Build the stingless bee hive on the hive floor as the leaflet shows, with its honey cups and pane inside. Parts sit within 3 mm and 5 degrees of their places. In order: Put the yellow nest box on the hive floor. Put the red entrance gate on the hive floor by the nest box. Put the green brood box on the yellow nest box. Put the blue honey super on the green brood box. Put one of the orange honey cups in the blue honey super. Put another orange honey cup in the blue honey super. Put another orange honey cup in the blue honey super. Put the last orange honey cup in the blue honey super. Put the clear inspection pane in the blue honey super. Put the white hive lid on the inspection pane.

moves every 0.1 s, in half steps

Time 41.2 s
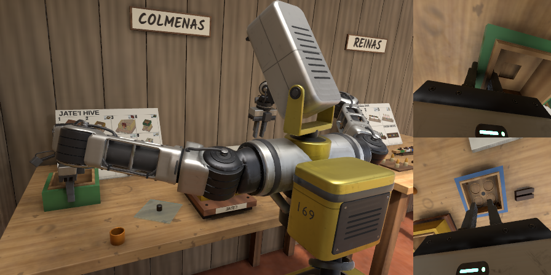C515 R559576529494599515592500539024e626534489 L394612442500600500462500592022e434548383

L502484500
L502466501
L503436505
L505412505
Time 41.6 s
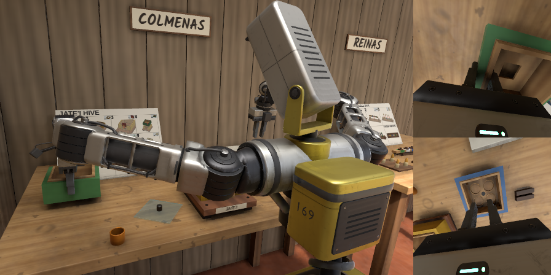C515 R559576529494599515592500539024e626534489 L395603442500600499462501592022e434546383

L528414504
L554430503e503476470
L586452506e503480462
L611468508
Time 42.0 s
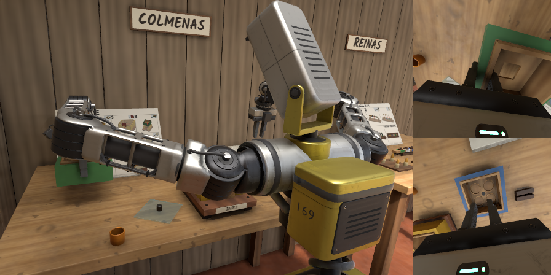C515 R559576529494599515592500539024e626534489 L408590443499600499461501592022e435541378

L623476507
L623476507
L621476508
L623478507
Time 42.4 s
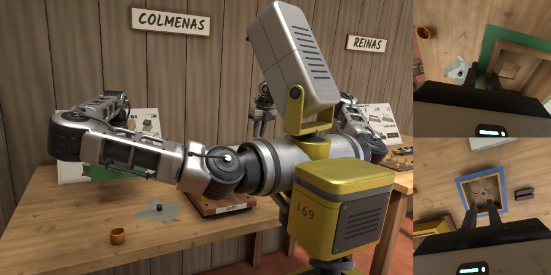C515 R559576529494599515592500539024e626534489 L435586445499600499461501592022e435540374

L623476505e506476509
L625474505e508468517
L627472506e511464528
L629474506e515460537
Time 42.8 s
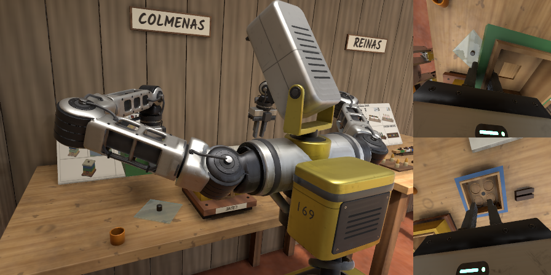C515 R559576529494599515592500539024e626534489 L461581446499600499461501592022e437534378

L629474506e519456545
L629474508501498498500e528448555
L626474509e535446559
L624474511e542446564
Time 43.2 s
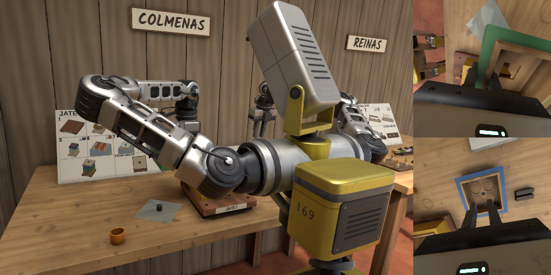C515 R559576529494599515592500539024e626534489 L488576447500600498461502592022e442523389

L624476509e551446566
L621480506e556448563
L604486506e554458555
L582492507e548470544
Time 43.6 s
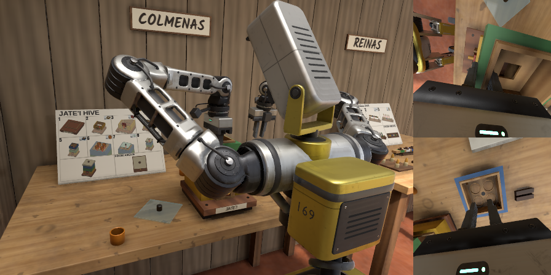C515 R559576529494599515592500539024e626534489 L511573448500600498461501592022e454513402

L551510506
L526532506
L511540503
L505534503
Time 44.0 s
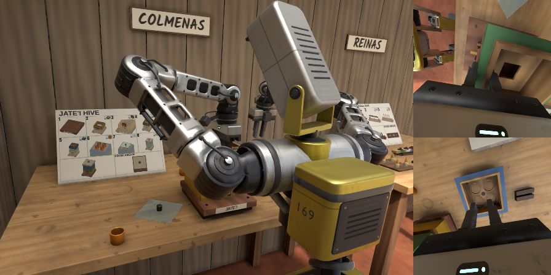C515 R559576529494599515592500539024e626534489 L517579449501600498461502592022e458512409

L500518502
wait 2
L500496500502500501500
hold
L500498500504500501500
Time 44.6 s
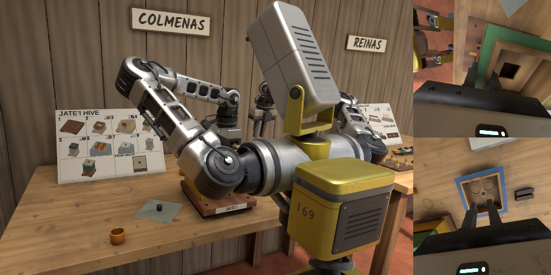C515 R559576529494599515592500539024e626534489 L516581449500600499461502592022e458513409

hold
L500496500502500501500
hold
L500498502
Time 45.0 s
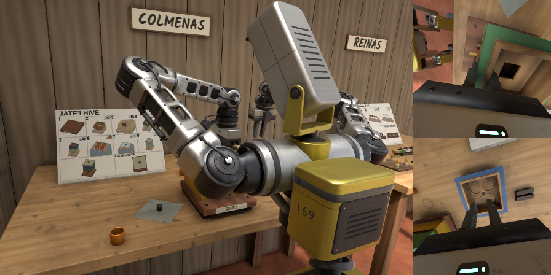C515 R559576529494599515592500539024e626534489 L516581449500600499461501592022e458513409

L498506500
L496512499502500501500
L495514497
L498512499
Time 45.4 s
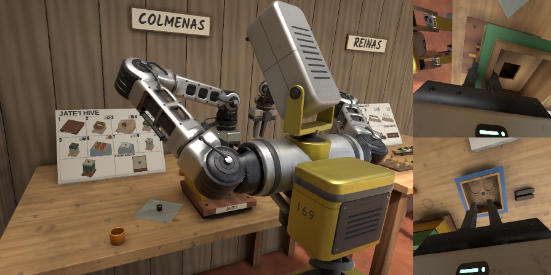C515 R559576529494599515592500539024e626534489 L516584448500600499461500592022e457514410

L500512500
L500510502
L502506500
hold
hold
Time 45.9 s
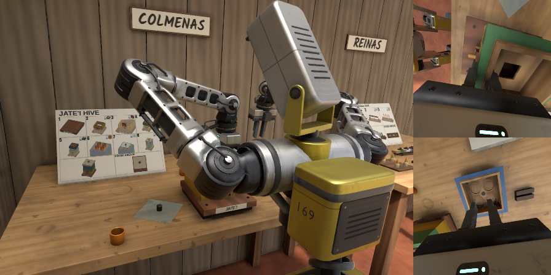C515 R559576529494599515592500539024e626534489 L516585448500600500461500592022e457514410

L500498500
hold
hold
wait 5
L500500500500500500520
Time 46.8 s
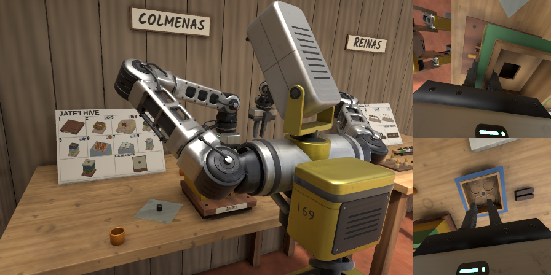C515 R559576529494599515592500539024e626534489 L516585448500600500461500592022e457514410

hold
hold
hold
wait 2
R509510504498500499500 L500486500
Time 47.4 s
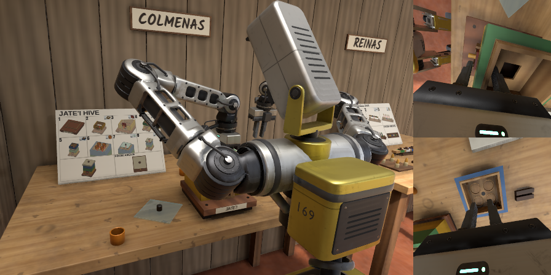C515 R559576529494599515592500539024e626534489 L516585449500600500461500592042e457514410

R523524509493500498500 L500466502
R547542517486500495500 L500442502
R563554522484500494526 L502424500
R562556520484500494500 L499422502
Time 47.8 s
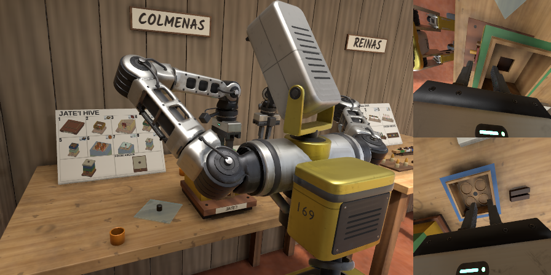C515 R568584533497600507592500539033e630539490 L516574449500600500461500592042e457512407

R551550514486498493500 L489434505e506484482
R529542509 L466466504e488498476
R511532503498500499500 L441494502e468518471
R502518500 L410514503e454536462
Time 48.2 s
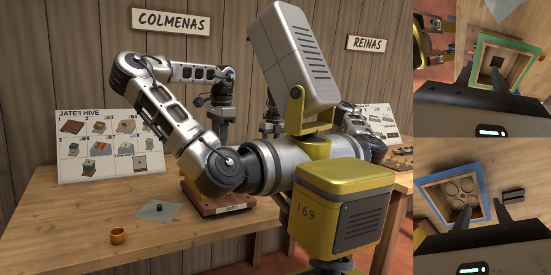C515 R575593535500600500592500540050e632543490 L509565449500600500461500592042e455511402

L392522505e448544453
L383526508e449550453
L381526508e456550455
L381528510e463546459
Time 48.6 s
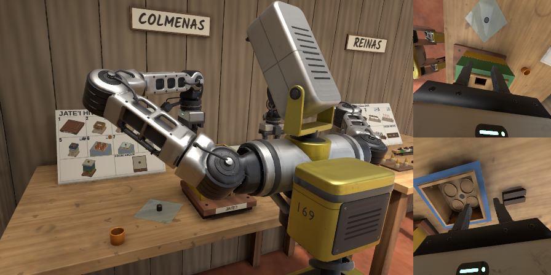C515 R575594535500600500592500540050e632543490 L485570451500600500461500592042e444522392

L383530512
L383530512
L383528512
L389526510
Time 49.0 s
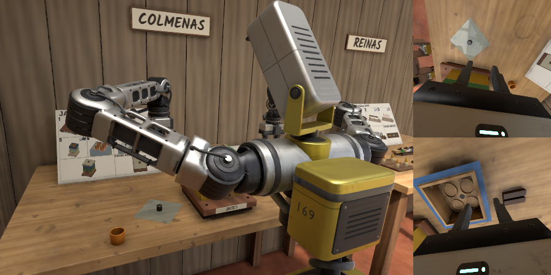C515 R575594535500600500592500540050e632543490 L460576453501600500461501592042e438531385

L403524507
L427518505e496510493
L454510505
L479500505
